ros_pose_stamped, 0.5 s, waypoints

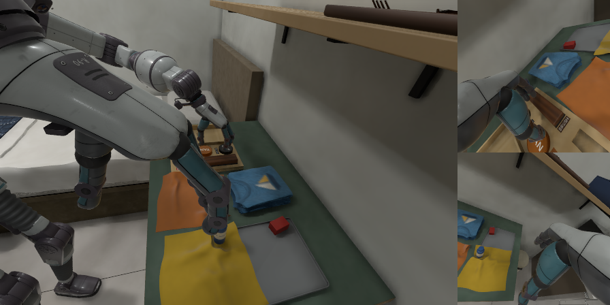R 665 -196 394, 0 0 -100, 100 0 0, 119, tips 21 -14 152, 30 130 154, 6 130 155. L 682 368 105, -1 0 -100, -100 8 1, 77, tips 21 -9 153, 34 -106 155, 9 -107 154. Base. Camera 748 -351 590, 0 81 -59, 99 6 8
right_pose: {position: {x: 0.6645, y: -0.1957, z: 0.3944}, orientation: {x: 0.707, y: 0.707, z: -0.001, w: 0.002}}
right_gripper: {position: 0.1190}
right_thumb: {thumb_x: 0.0213, thumb_y: -0.0135, thumb_z: 0.1519}
right_index: {index_x: 0.0299, index_y: 0.1296, index_z: 0.1536}
right_middle: {middle_x: 0.0057, middle_y: 0.1303, middle_z: 0.1545}
left_pose: {position: {x: 0.6815, y: 0.3679, z: 0.1048}, orientation: {x: 0.679, y: -0.734, z: -0.003, w: 0.002}}
left_gripper: {position: 0.0775}
left_thumb: {thumb_x: 0.0208, thumb_y: -0.0086, thumb_z: 0.1532}
left_index: {index_x: 0.0337, index_y: -0.1064, index_z: 0.1548}
left_middle: {middle_x: 0.0090, middle_y: -0.1065, middle_z: 0.1544}
base: {forward: 0.0000, left: 0.0000, turn_left: 0.000}

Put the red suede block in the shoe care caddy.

right_pose: {position: {x: 0.6654, y: -0.1956, z: 0.3942}, orientation: {x: 0.707, y: 0.707, z: -0.001, w: 0.002}}
right_thumb: {thumb_x: 0.0213, thumb_y: -0.0134, thumb_z: 0.1520}
right_index: {index_x: 0.0300, index_y: 0.1295, index_z: 0.1536}
left_pose: {position: {x: 0.8038, y: 0.2216, z: 0.1022}, orientation: {x: 0.786, y: -0.618, z: -0.004, w: -0.002}}
left_gripper: {position: 0.0779}
left_thumb: {thumb_x: 0.0208, thumb_y: -0.0079, thumb_z: 0.1532}
left_index: {index_x: 0.0337, index_y: -0.1069, index_z: 0.1548}
left_middle: {middle_x: 0.0090, middle_y: -0.1066, middle_z: 0.1544}
base: {forward: 0.0002, left: -0.0001, turn_left: 0.000}
